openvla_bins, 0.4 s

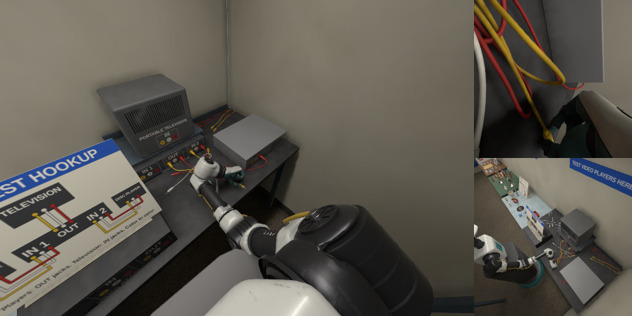R 19 132 781, 52 79 33, 54 -60 59, 0, tips 15 37 123, 17 58 124, 7 45 63, -10 43 56, -22 41 51. Base. Head -38 45. Camera 671, 1 -69 -72

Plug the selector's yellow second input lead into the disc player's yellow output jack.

146 126 130 129 117 117 0 128 128 128 128 128 128 128 128 128 128 128 128 128 128 128 128 128 128 128 128
